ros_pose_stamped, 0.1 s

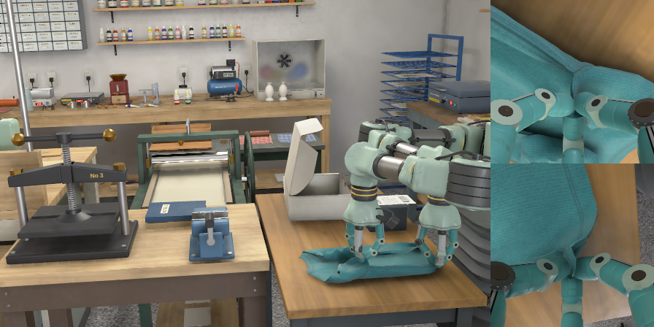R 332 124 33, 0 5 -100, -71 71 4, 1, tips 0 -10 143, 7 4 143, -7 4 143. L 511 104 51, 0 0 -100, 50 87 0, 0, tips 0 10 143, 7 -3 142, -7 -3 142. Base. Camera 859 1265 622, -6 -96 -27, -100 7 -3
right_pose: {position: {x: 0.3319, y: 0.1239, z: 0.0334}, orientation: {x: -0.382, y: 0.924, z: 0.025, w: 0.011}}
right_gripper: {position: 0.0015}
right_thumb: {thumb_x: 0.0000, thumb_y: -0.0100, thumb_z: 0.1428}
right_index: {index_x: 0.0067, index_y: 0.0044, index_z: 0.1431}
right_middle: {middle_x: -0.0072, middle_y: 0.0039, middle_z: 0.1430}
left_pose: {position: {x: 0.5112, y: 0.1040, z: 0.0505}, orientation: {x: -0.258, y: -0.966, z: -0.002, w: 0.001}}
left_gripper: {position: 0.0003}
left_thumb: {thumb_x: 0.0000, thumb_y: 0.0100, thumb_z: 0.1433}
left_index: {index_x: 0.0067, index_y: -0.0029, index_z: 0.1419}
left_middle: {middle_x: -0.0066, middle_y: -0.0027, middle_z: 0.1421}
base: {forward: 0.0000, left: 0.0000, turn_left: 0.000}

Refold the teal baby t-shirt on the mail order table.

right_pose: {position: {x: 0.3317, y: 0.1161, z: 0.0412}, orientation: {x: -0.382, y: 0.923, z: 0.037, w: 0.016}}
right_gripper: {position: 0.0126}
right_thumb: {thumb_x: 0.0000, thumb_y: 0.0064, thumb_z: 0.1329}
right_index: {index_x: -0.0160, index_y: -0.0088, index_z: 0.1245}
right_middle: {middle_x: 0.0159, middle_y: -0.0093, middle_z: 0.1246}
left_pose: {position: {x: 0.5111, y: 0.0959, z: 0.0601}, orientation: {x: -0.258, y: -0.966, z: -0.006, w: 0.001}}
left_gripper: {position: 0.0125}
left_thumb: {thumb_x: 0.0000, thumb_y: -0.0078, thumb_z: 0.1322}
left_index: {index_x: -0.0153, index_y: 0.0091, index_z: 0.1248}
left_middle: {middle_x: 0.0153, middle_y: 0.0083, middle_z: 0.1258}
